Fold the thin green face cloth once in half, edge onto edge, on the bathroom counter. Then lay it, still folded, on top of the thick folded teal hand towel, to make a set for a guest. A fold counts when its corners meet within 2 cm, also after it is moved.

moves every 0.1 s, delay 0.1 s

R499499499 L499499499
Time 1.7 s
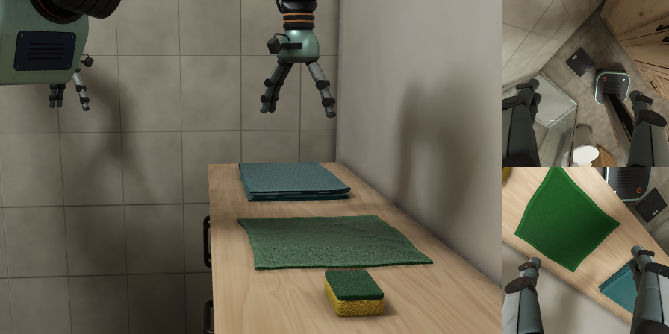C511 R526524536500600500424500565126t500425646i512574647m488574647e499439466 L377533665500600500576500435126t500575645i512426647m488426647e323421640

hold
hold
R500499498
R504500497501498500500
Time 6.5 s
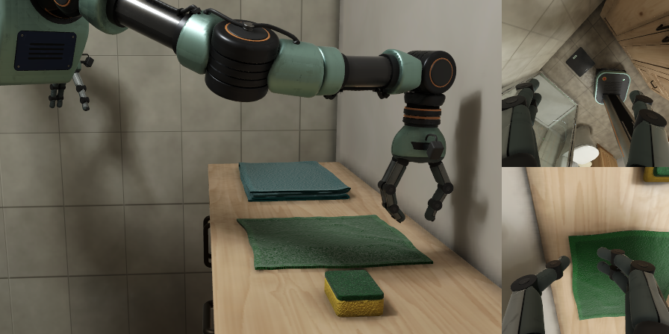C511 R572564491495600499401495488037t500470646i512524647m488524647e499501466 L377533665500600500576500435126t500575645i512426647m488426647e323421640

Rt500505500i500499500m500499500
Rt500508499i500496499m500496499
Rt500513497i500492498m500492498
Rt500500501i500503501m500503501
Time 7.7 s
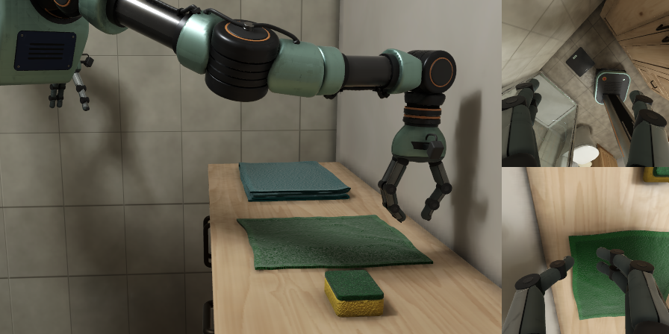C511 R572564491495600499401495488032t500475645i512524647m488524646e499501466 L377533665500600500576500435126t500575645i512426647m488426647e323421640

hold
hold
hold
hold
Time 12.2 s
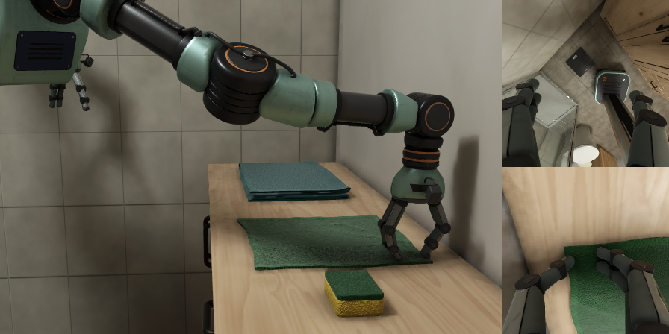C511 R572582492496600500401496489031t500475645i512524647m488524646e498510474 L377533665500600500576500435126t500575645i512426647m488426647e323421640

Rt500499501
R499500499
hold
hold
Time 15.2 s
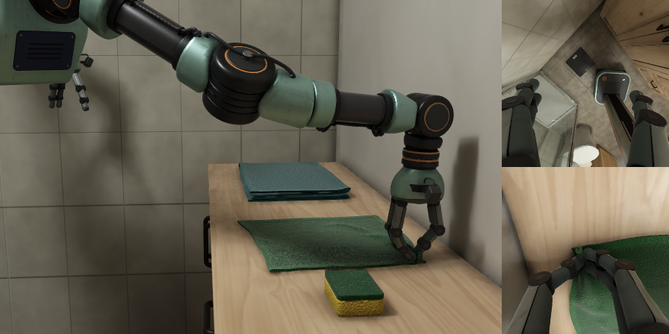C511 R572582492496600500401496489000t500490645i512505646m488505647e498510473 L377533665500600500576500435126t500575645i512426647m488426647e323421640

R496479499
R493476498
R491478498
R493487499
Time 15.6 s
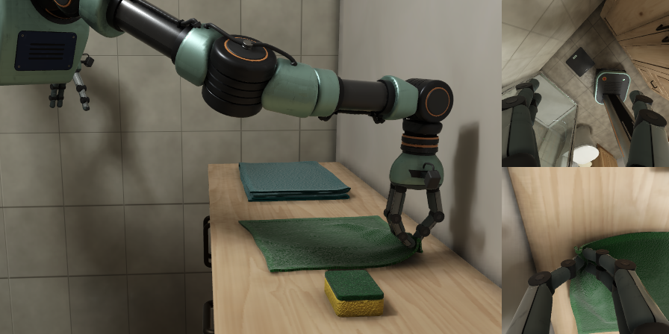C511 R571574491496600500401496489000t500490645i512505646m488505647e498504466 L377533665500600500576500435126t500575645i512426647m488426647e323421640

hold
R499499500
hold
hold
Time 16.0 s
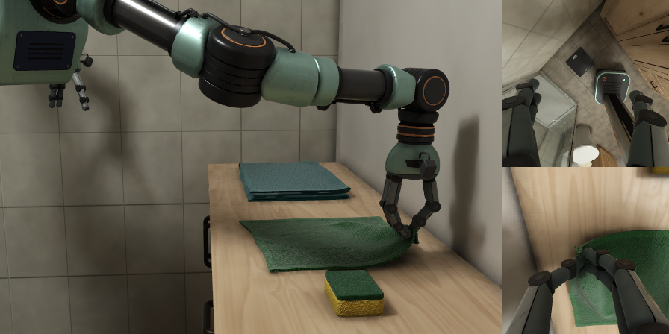C511 R570572491496600500401496489000t500490645i512505646m488505647e498503465 L377533665500600500576500435126t500575645i512426647m488426647e323421640

hold
R492492499498499502500
R485485499496499504500
R478480498493499506500
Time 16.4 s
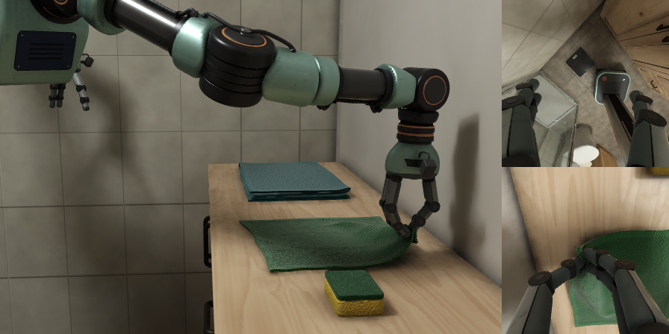C511 R568570491494600498401493488000t500490645i512505646m488505647e497501463 L377533665500600500576500435126t500575645i512426647m488426647e323421640

R471477496492499507500
R465479495491499508500
R461482494490498510500
R459491493490498510500
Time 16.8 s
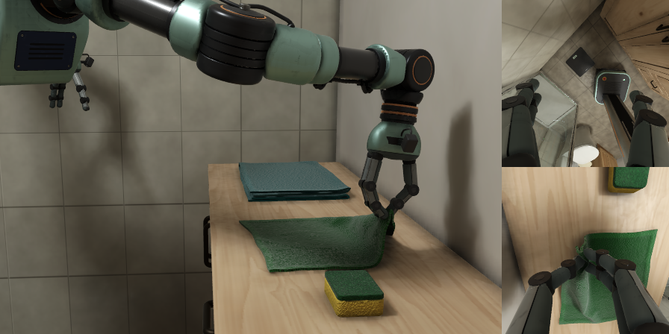C511 R555561489483598485402482488000t500490645i512505646m488505647e497492457 L377533665500600500576500435126t500575645i512426647m488426647e323421640

R458500492491498509500
R458508492491499509500
R463513492493499508500
R470519493496499505500
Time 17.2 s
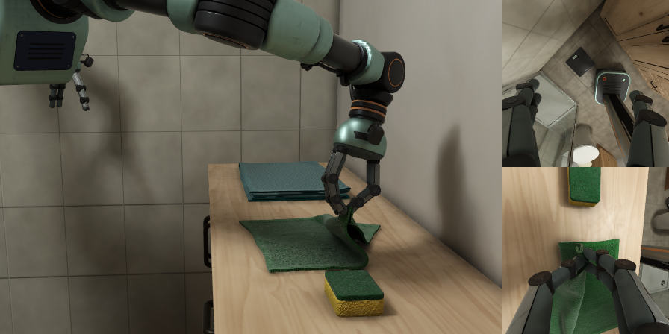C511 R538563486471591472406467489000t500490645i512505646m488505647e497484454 L377533665500600500576500435126t500575645i512426647m488426647e323421640

R477521494498499502500
R483519495
R488514496
R493508498501500499500
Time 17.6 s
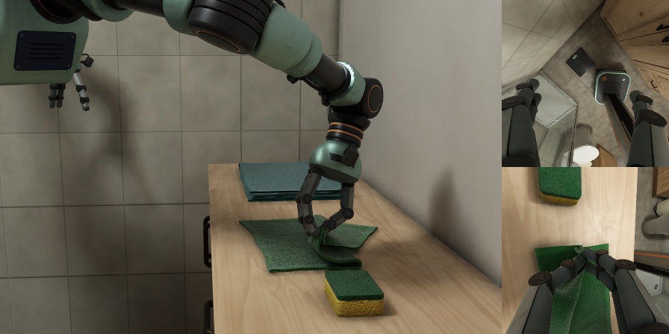C511 R529571484469590468407464489000t500490645i512505646m488505647e496485452 L377533665500600500576500435126t500575645i512426647m488426647e323421640

hold
hold
hold
hold
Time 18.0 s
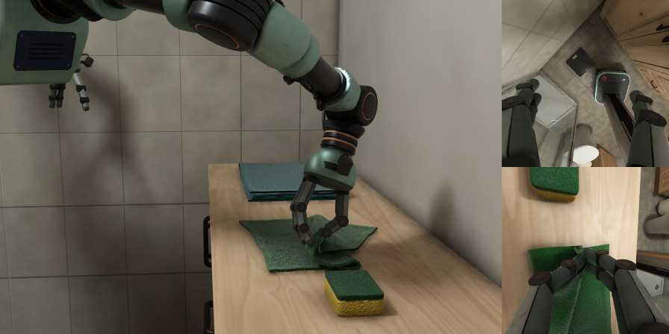C511 R529573484470590469407465489000t500490645i512505646m488505647e496483452 L377533665500600500576500435126t500575645i512426647m488426647e323421640

hold
hold
R499498498
hold
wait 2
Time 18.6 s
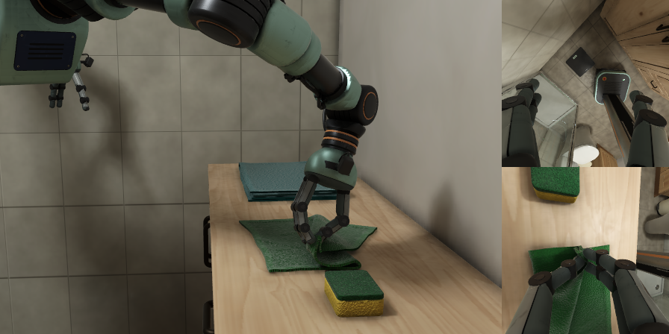C511 R529573484470590469407465489000t500490645i512505646m488505647e496482452 L377533665500600500576500435126t500575645i512426647m488426647e323421640

hold
R494504498
R489510496
R487512495
R488511496t500526484m500478488
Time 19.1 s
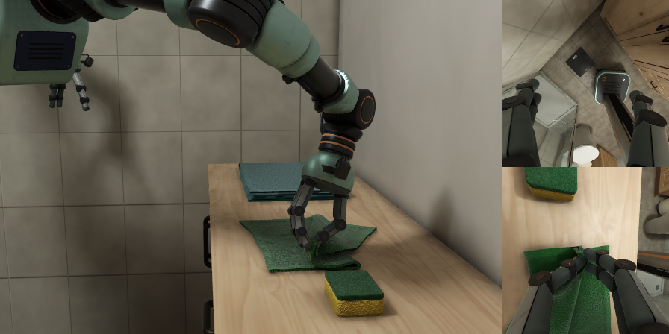C511 R526576483470590469407465489000t500490645i512505646m488505647e496481452 L377533665500600500576500435126t500575645i512426647m488426647e323421640

R493506497t500520489i500485491m500485491
Rt500505497i500499497m500499497
Rt500495501i500509500m500509500
Rt500493501i500510500m500510500
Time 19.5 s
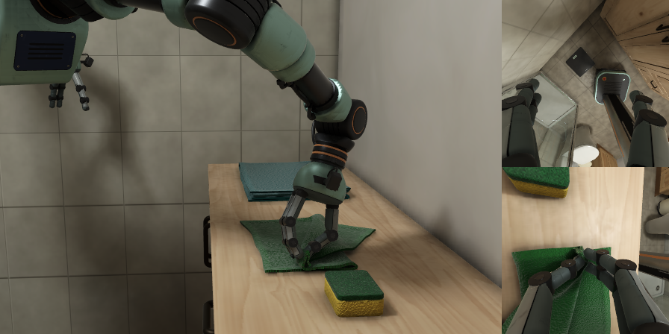C511 R524578482470590469407465489000t500491644i512507646m488507646e496482452 L377533665500600500576500435126t500575645i512426647m488426647e323421640

Rt500492502i500509501m500509501
Rt500495501i500505501m500505501
Rt500498500i500501500m500501500
R498497500t500496500i500503500m500503500
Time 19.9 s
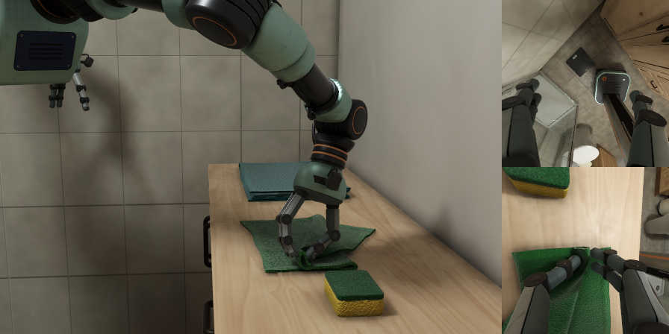C511 R524578482470590469407465489015t500483646i512516647m488516647e496482452 L377533665500600500576500435126t500575645i512426647m488426647e323421640

R499489501498500502500t500492500i500508500m500508500
R501480503496500504500t500492500
R506474510496503503500
R510471516496507501500
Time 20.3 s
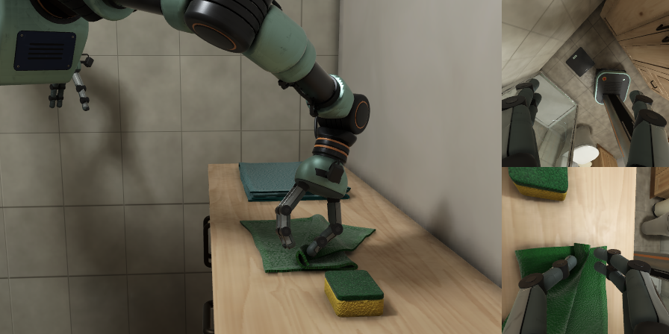C511 R525573483466588466408461491029t500476646i512522647m488523647e495488452 L377533665500600500576500435126t500575645i512426647m488426647e323421640

R515475524499511497500
R519482530502514493500
R521489533504515490500
R521495533505514490500
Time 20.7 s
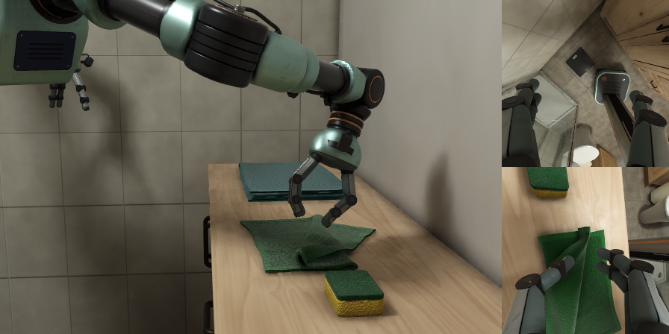C511 R533564495466590472406467507032t500475645i512524647m488524647e495500458 L377533665500600500576500435126t500575645i512426647m488426647e323421640

R522498534506514490500
R523499535506515490500
R525499537505515489500
R526500538505515489500
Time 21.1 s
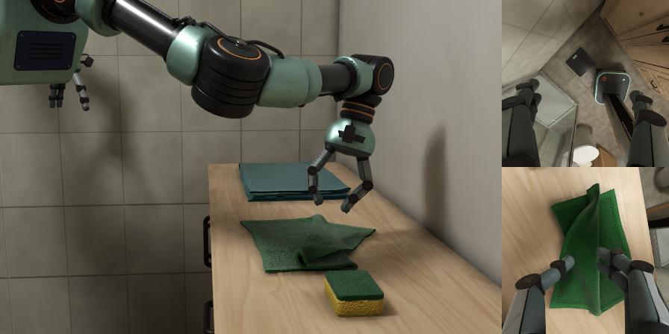C511 R543563510476596486406480526032t500475645i512524647m488524647e496511470 L377533665500600500576500435126t500575645i512426647m488426647e323421640

R526500539505515490500
R526501539505514491500
R526501539504513491500
R523501534504512492500
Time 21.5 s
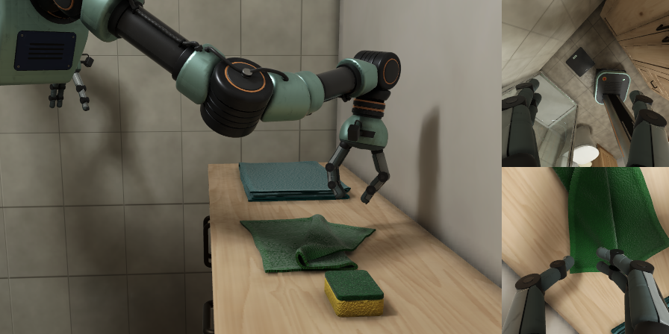C511 R555564528487599497411490545032t500475645i512524647m488524647e498517487 L377533665500600500576500435126t500575645i512426647m488426647e323421640

R517501525503510493500
R511501515502506495500
R505500507
R501499501501501499500
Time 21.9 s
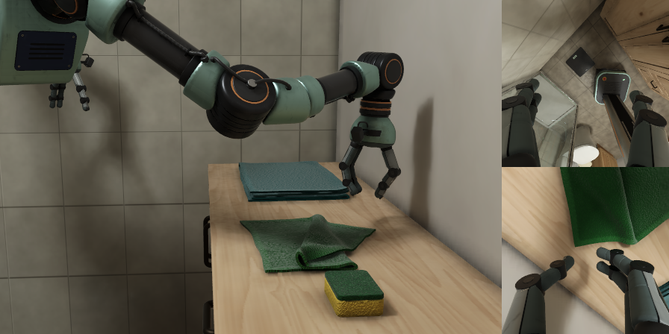C511 R563565538495600502417495555032t500475645i512524647m488524647e499518495 L377533665500600500576500435126t500575645i512426647m488426647e323421640

hold
hold
R496507497500498500500
R492516494500496500500
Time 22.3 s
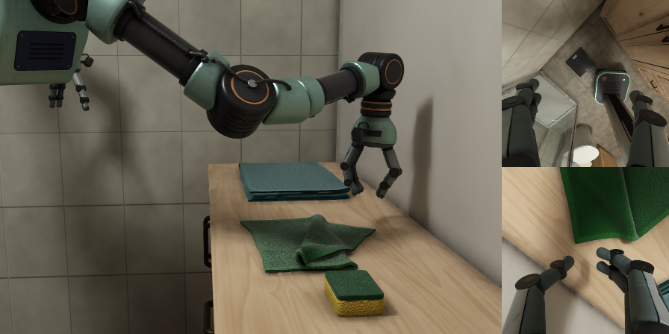C511 R563565538496600503417495555032t500475645i512524647m488524647e498519494 L377533665500600500576500435126t500575645i512426647m488426647e323421640

R490523492500496499500
R490524491500495499500
R490521493500496500500
R492516495500497500500
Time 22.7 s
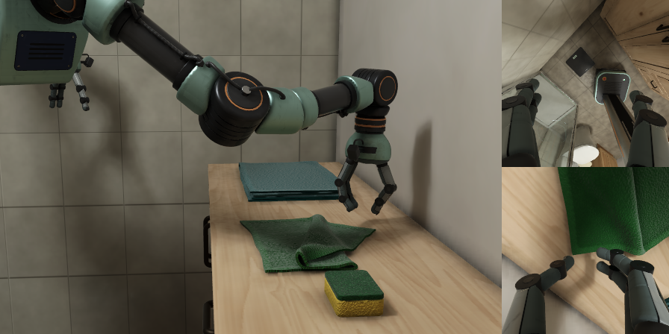C511 R559575535496600502413496550032t500475645i512524647m488524647e494522489 L377533665500600500576500435126t500575645i512426647m488426647e323421640

R495508497
hold
R499499499
hold
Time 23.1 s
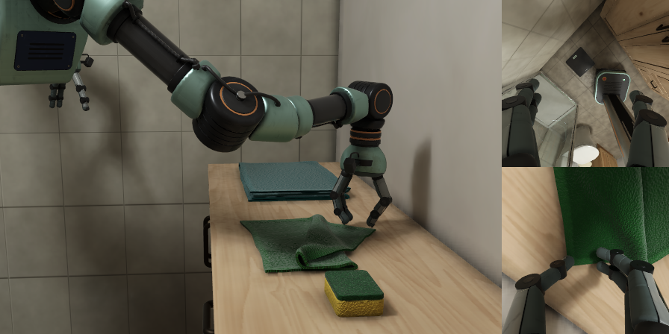C511 R557579534496600502412496548032t500475645i512524647m488524647e494523488 L377533665500600500576500435126t500575645i512426647m488426647e323421640

hold
R499502499
R499504499
R499505499
R500505500
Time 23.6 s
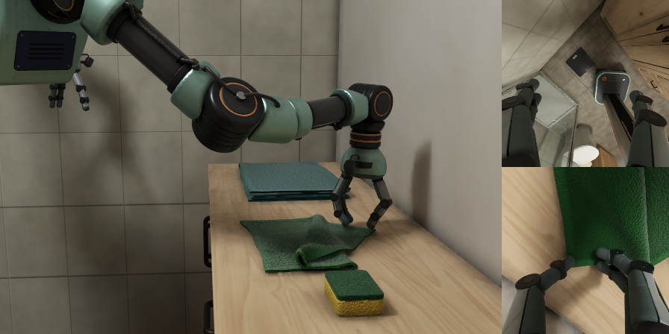C511 R558580534496600502412496548032t500475645i512524647m488524647e493523489 L377533665500600500576500435126t500575645i512426647m488426647e323421640

R499505500
R499504500
R499505499
R499499499
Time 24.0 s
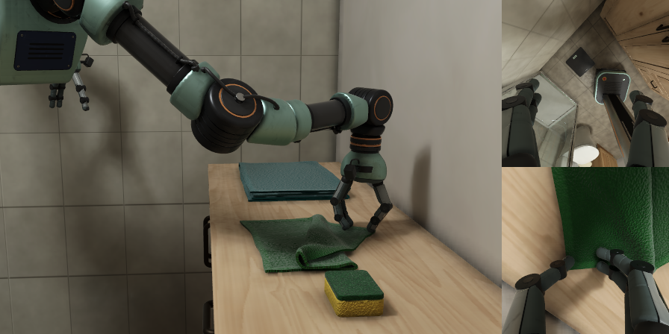C511 R558582534497600502412496548031t500476645i512524647m488524647e493524489 L377533665500600500576500435126t500575645i512426647m488426647e323421640

hold
hold
hold
hold
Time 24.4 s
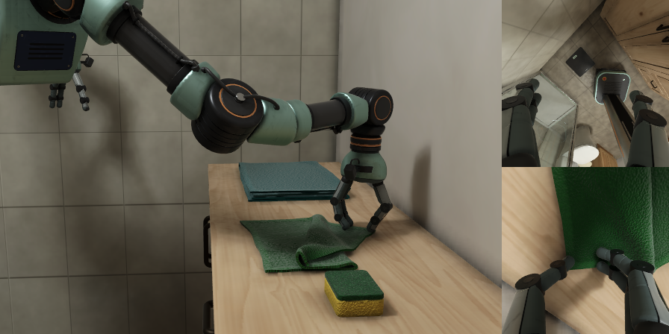C511 R558582534496600502412496548031t500475645i512524647m488524647e493524489 L377533665500600500576500435126t500575645i512426647m488426647e323421640

hold
R499502499
R499505500t500503501i500495500m500495500
Rt500504501m500494500
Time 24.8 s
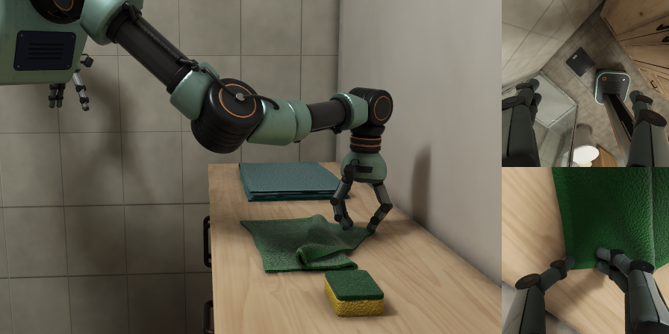C511 R558582534497600502412496548030t500476645i512523647m488524647e493524489 L377533665500600500576500435126t500575645i512426647m488426647e323421640

Ri500495500
Rt500506500i500494500m500494500
Rt500506500i500495500m500494500
Rt500506500i500494500m500494500
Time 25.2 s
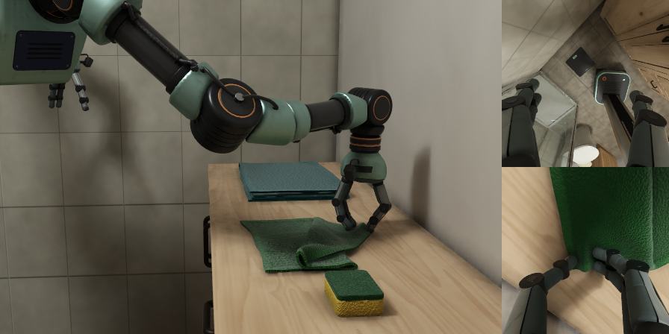C511 R558582534497600502412497548019t500481646i512517647m488517647e493524490 L377533665500600500576500435126t500575645i512426647m488426647e323421640

Rt500505500i500494500m500494500
Rt500505500i500494500m500494500
Rt500505500i500494500m500494500
Rt500505500i500494500m500494500
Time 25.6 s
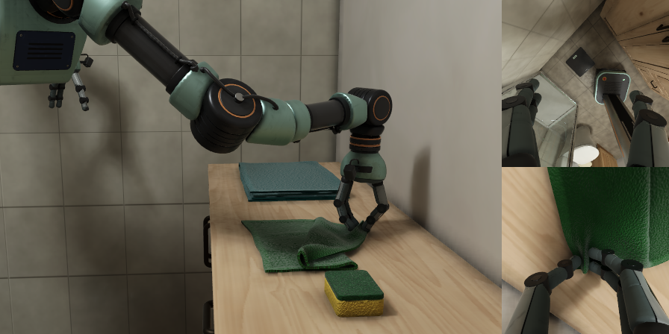C511 R558582534497600502412496548007t500487645i512511647m488510647e493524490 L377533665500600500576500435126t500575645i512426647m488426647e323421640

Rt500505500i500494500m500494500
Rt500505500i500494500m500494500
Rt500501500i500494499m500493499
Rt500500499i500493499m500498499
Rt500508497i500494497m500493497
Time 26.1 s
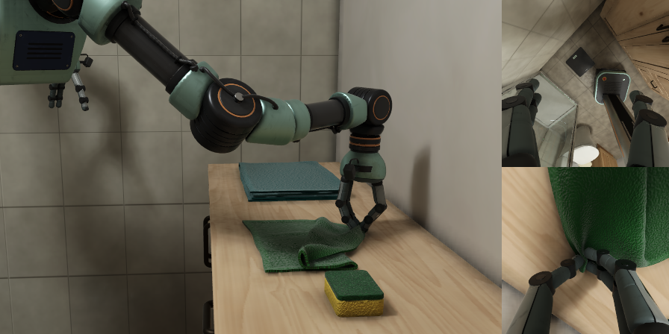C511 R557582534497600502412496548001t500488646i512506648m488507648e493524490 L376533665500600500576500435126t500575645i512426647m488426647e323421640

Rt500519491i500486493m500485493
Rt500528484i500479488m500477488
Rt500530482i500477487m500476486
R499503498
R499499498
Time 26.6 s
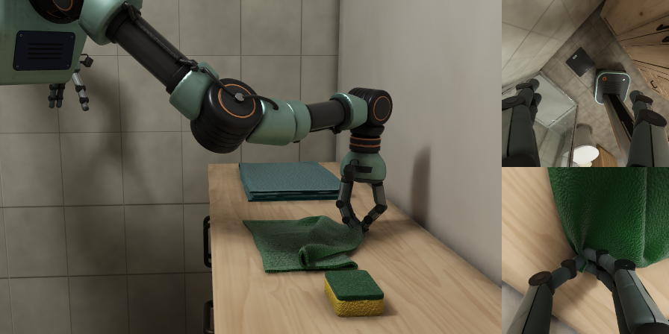C511 R558582534496600502412496548000t500490645i512505647m488505647e493524490 L377533665500600500576500435126t500575645i512426647m488426647e323421640

R499493498m500477487
R498486499
R496480500
R493477502
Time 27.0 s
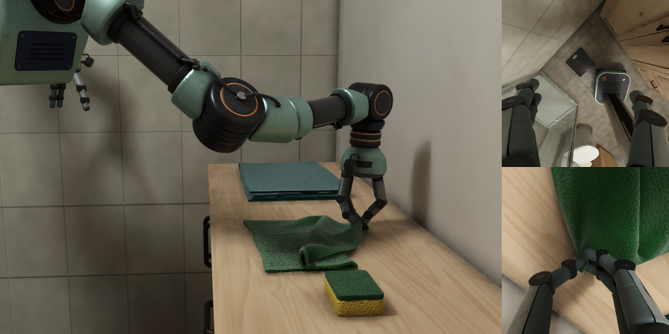C511 R557577534496600502412496548000t500490645i512505647m488505647e494523488 L377533665500600500576500435126t500575645i512426647m488426647e323421640

R493478503
R495487502
R498495500
hold
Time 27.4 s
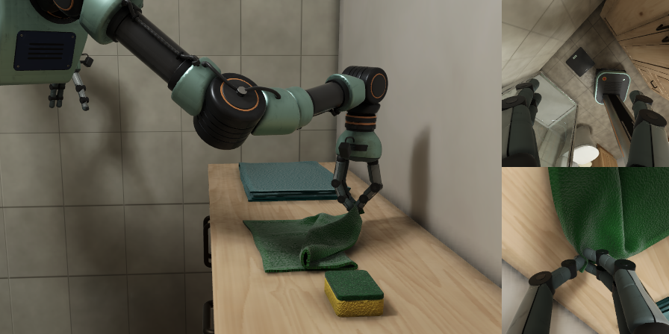C511 R555572535496600502412496548000t500490645i512505647m488505647e494522486 L377533665500600500576500435126t500575645i512426647m488426647e323421640

hold
hold
hold
R494490499500497500500
R489481499500494499500
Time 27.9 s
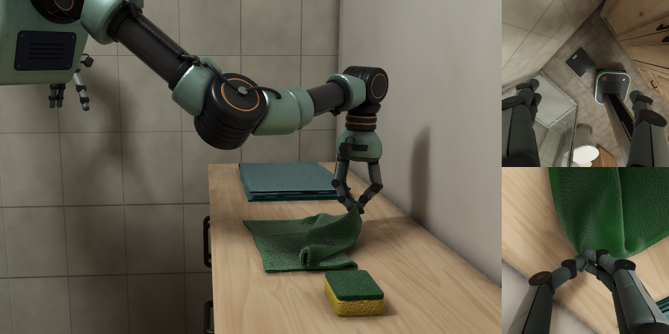C511 R555571535496600502412495548000t500490645i512505647m488505647e494521485 L377533665500600500576500435126t500575645i512426647m488426647e323421640

R482475499500491499500
R474473501501489499500
R467475505501486499500
R463481508500484499500
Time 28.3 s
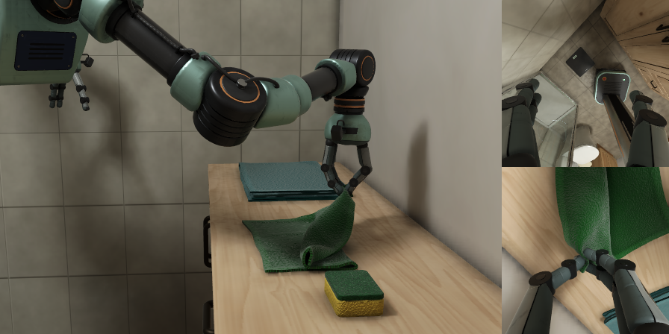C511 R546561536498600502406497534000t500491645i512505647m488505647e494518477 L377533665500600500576500435126t500575645i512426647m488426647e323421640

R461490511500483499500
R460498513500482500500
R462507514500483500500
R465513514501485499500
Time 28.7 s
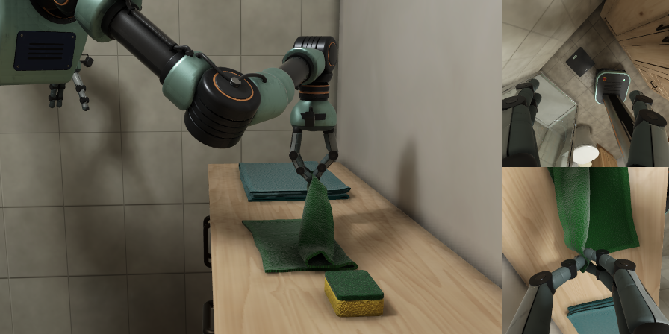C511 R530558541499600501400499509000t500491645i512505647m488505647e489522475 L377533665500600500576500435126t500575645i512426647m488426647e323421640

R471517513501487499500
R476520511500489500500
R483519508500492500500
R489515506500495500500
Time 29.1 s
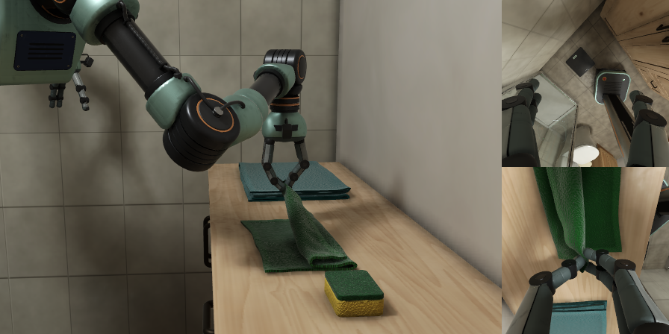C511 R518566547500600502400500491000t500491645i512505647m488505647e480532480 L377533665500600500576500435126t500575645i512426647m488426647e323421640

R495508503
hold
hold
hold
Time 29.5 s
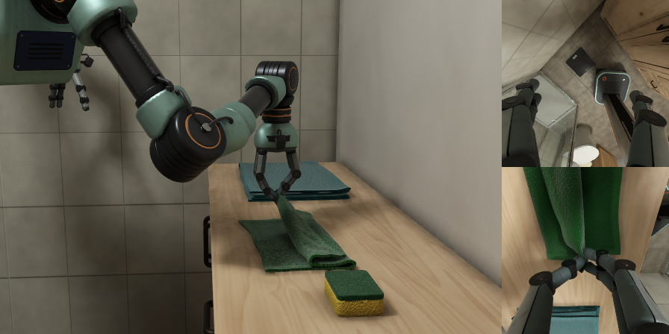C511 R516569548500600502401500488000t500491645i512505647m488505647e478534481 L377533665500600500576500435126t500575645i512426647m488426647e323421640

hold
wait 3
R496505499
R491511499500499499500
R488515499
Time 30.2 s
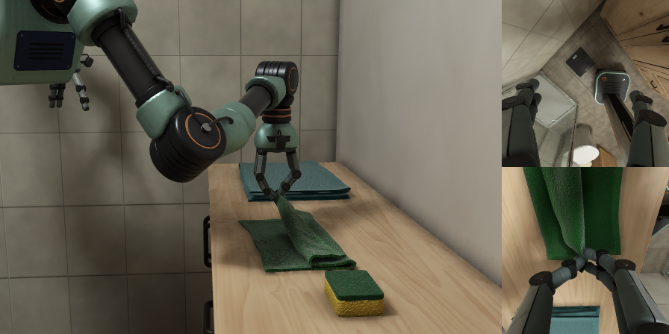C511 R516571548500600502401500488000t500491645i512505647m488505647e476536481 L377533665500600500576500435126t500575645i512426647m488426647e323421640

R488514499
R489513499
R491511500t500527483
R495507499t500520488i500485491m500485491
